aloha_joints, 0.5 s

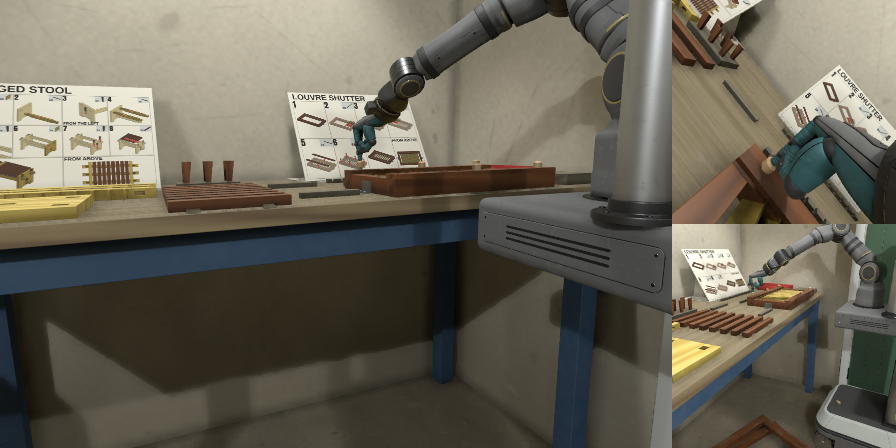R joints 15 41 49 95 -91 26 74, 600 212 874, 21 6 -98, 94 25 22, 0, tips 18 37 67, 15 39 104, 5 37 62. Torso joints 455. Base. Camera -389 582 893, 94 -29 -17, -30 -95 -2
[0.270, 0.710, 0.860, 1.652, -1.587, 0.456, 1.289, 0.00, 0.018, 0.037, 0.067, 0.015, 0.039, 0.104, 0.005, 0.037, 0.062, 0.455, 0.000, 0.000, 0.000]

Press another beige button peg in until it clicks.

[0.251, 0.732, 0.835, 1.653, -1.637, 0.449, 1.335, 0.00, 0.018, 0.037, 0.067, 0.015, 0.041, 0.105, 0.005, 0.036, 0.063, 0.455, 0.000, 0.000, 0.001]
